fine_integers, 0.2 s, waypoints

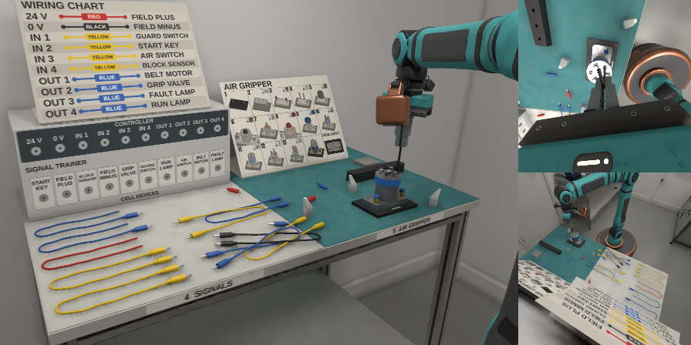R 586 -43 177, 0 0 -100, -74 -68 0, 4. Base. Camera -397 497 485, 92 -17 -35, -17 -98 2
58584,-4336,17737,28766,-12603,-11,433,0,0,0

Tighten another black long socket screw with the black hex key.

58584,-4336,17383,28757,-12627,-10,48,0,-5,0
